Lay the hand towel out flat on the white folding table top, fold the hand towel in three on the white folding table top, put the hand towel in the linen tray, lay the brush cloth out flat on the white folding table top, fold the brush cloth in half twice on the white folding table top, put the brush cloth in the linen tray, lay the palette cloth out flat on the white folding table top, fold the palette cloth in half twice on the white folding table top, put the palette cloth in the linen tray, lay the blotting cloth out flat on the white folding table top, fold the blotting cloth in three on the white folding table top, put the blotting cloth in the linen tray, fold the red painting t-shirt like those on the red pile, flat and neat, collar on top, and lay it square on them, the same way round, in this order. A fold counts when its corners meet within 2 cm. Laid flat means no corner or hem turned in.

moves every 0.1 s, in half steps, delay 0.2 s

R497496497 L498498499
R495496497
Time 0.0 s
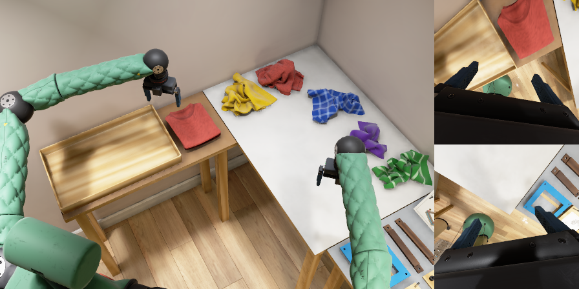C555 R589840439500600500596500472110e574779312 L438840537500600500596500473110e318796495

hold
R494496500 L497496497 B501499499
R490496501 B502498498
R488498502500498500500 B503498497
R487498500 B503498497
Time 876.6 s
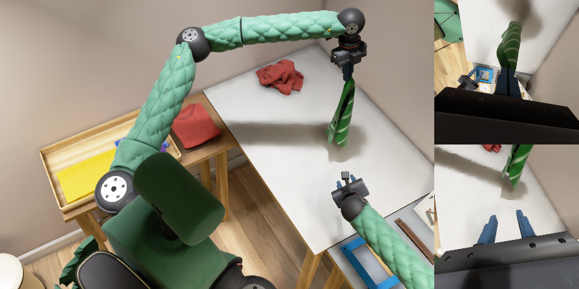C555 R602855455510558581586453522040e641799295 L602796521511597480589499546002e470761529

L463440522507500504500
L464442519507500504500
L468444518507500504500e501470489
L478464511
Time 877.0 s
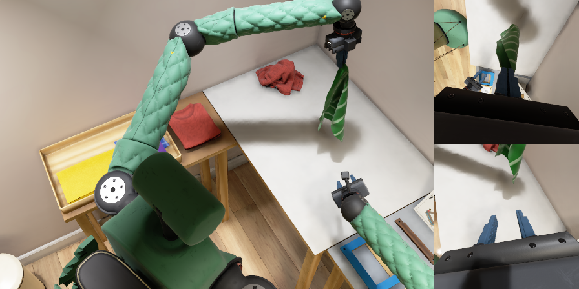C555 R602855455510558581586453522040e641799295 L595783526508599486588499547002e465754529

hold
hold
hold
hold
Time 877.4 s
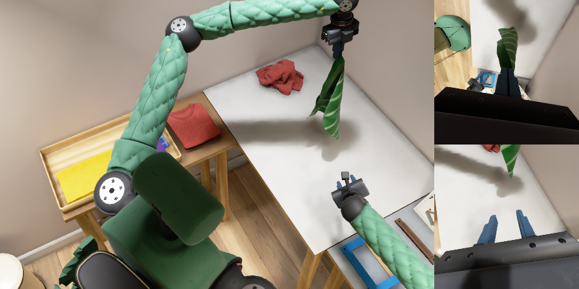C555 R602855455510558581586453522040e641799295 L591778528507599488589499546002e463749528

hold
R494496500
L493496498
R494496502
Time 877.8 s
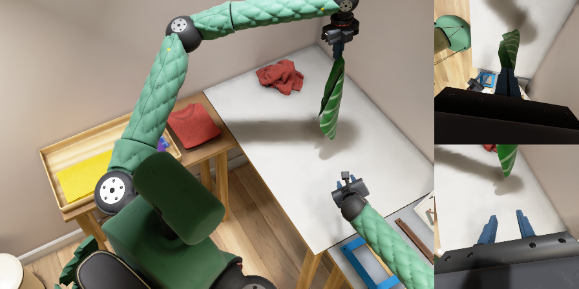C555 R602855455510558581586453522040e641799295 L591778528507599488589500546002e463749528

hold
hold
R498498499
hold
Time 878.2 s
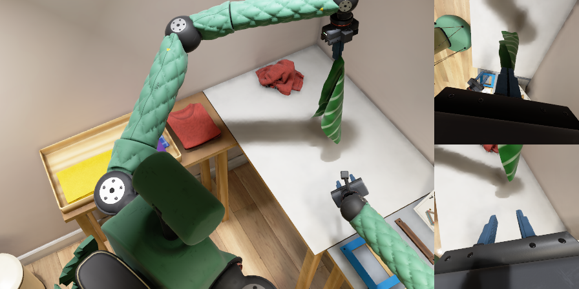C555 R601855455510558581586453522040e641799296 L591778528507599488589500546002e463749528

hold
hold
hold
hold
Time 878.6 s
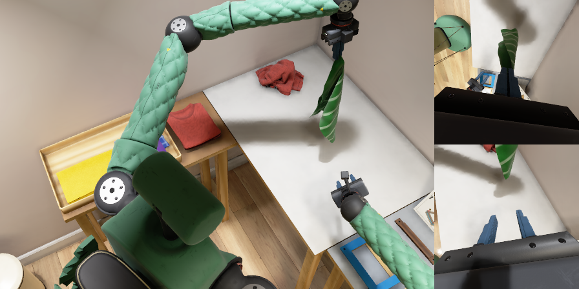C555 R601855455510558581586453522040e641799295 L591778528507599488589500546002e463749528

hold
hold
hold
hold
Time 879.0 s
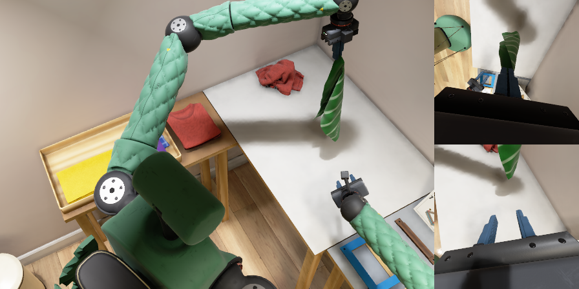C555 R601855455510558581586453522040e641799295 L591778528507599488589500546002e463749528

hold
hold
hold
hold
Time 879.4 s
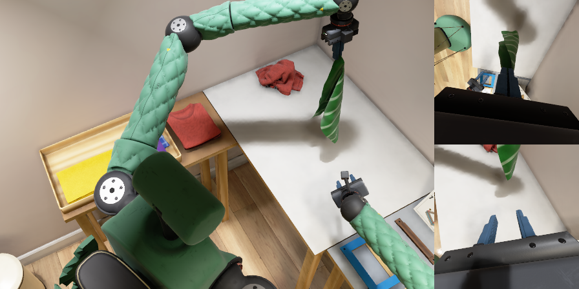C555 R601855455510558581586453522040e641799295 L591778528507599488589500546002e463749528

hold
hold
hold
hold
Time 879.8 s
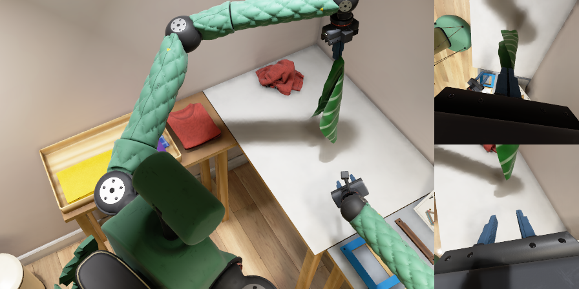C555 R601855455510558581586453522040e641799295 L591778528507599488589500546002e463749528

hold
hold
hold
hold
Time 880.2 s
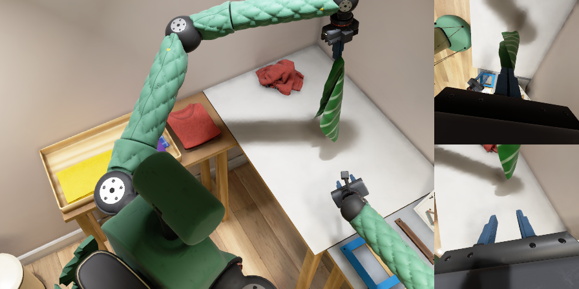C555 R601855455510558581586453522040e641799295 L591778528507599488589500546002e463749528

hold
hold
hold
hold
hold
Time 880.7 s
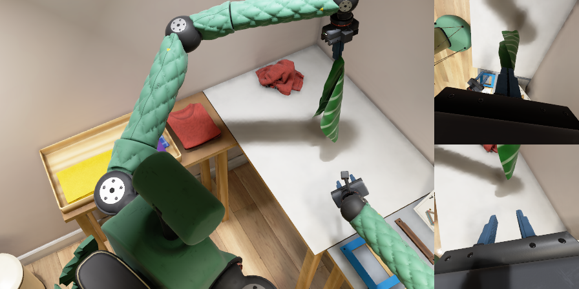C555 R601855455510558581586453522040e641799295 L591778528507599488589500546002e463749528

hold
hold
hold
hold
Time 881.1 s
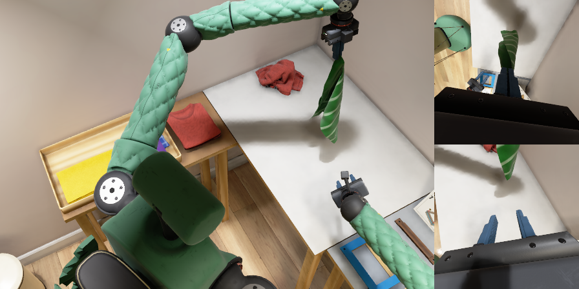C555 R601855455510558581586453522040e641799295 L591778528507599488589500546002e463749528

hold
hold
hold
hold
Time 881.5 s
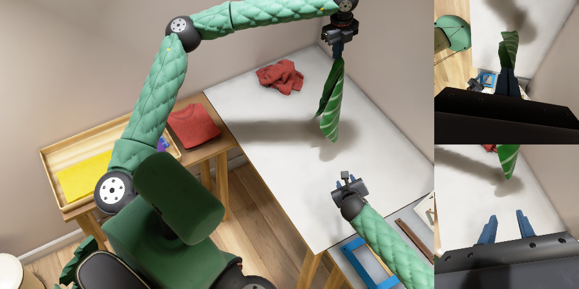C555 R601855455510558581586453522040e641799295 L591778528507599488589500546002e463749528

hold
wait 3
R481496514506512507504
R465494529510522514500e510534553
R459494537513526517500
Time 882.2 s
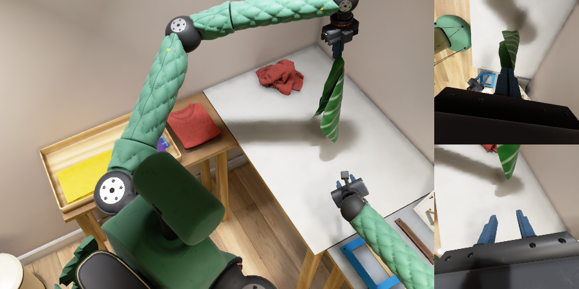C555 R601855455511557581586454521040e641799295 L591778528507599488589500546002e463749528

R463492536513528517500
R462492534513528517500
R460490535513528517500e504546574
R462492534513528517500
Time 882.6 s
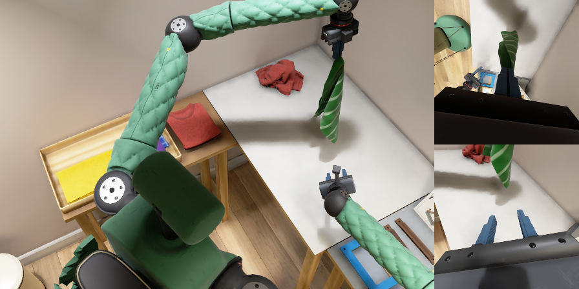C555 R594854463520552583593464500044e642807306 L591778528507599488589500546002e463749528

R462494534513526517500
R462496534513526517500e495548579
R463494536513528517500
R463494536513528517500
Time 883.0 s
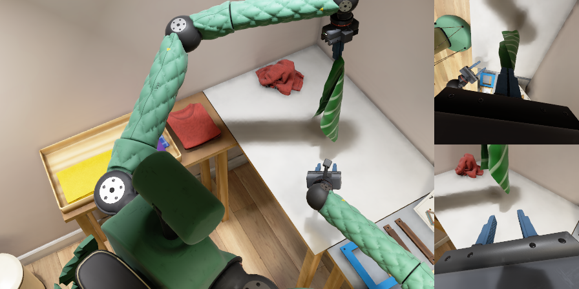C555 R586853470530547583595477478044e642817321 L591778528507599488589500546002e463749528

R465494536513526517500
R465498536513526517500e479550582
R466496533513526515500
R477496520509516508500
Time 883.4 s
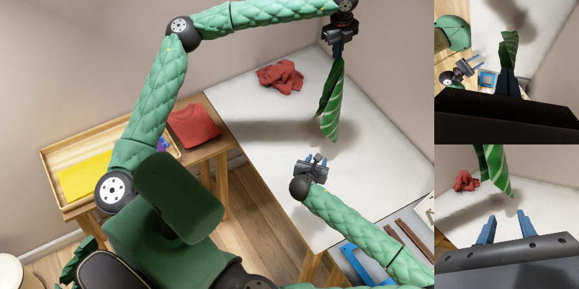C555 R579853478540544580591493458044e640828338 L591778528507599488589500546002e463749528

R489496505503506503500
R499496498
R499496498
hold
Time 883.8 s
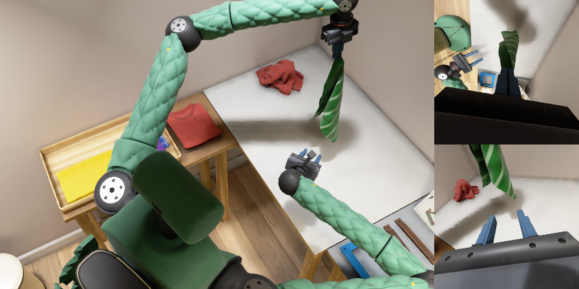C555 R576853482546543578586500449044e637834349 L591778528507599488589500546002e463749528

hold
R498498501
R500500500
R500498500
hold
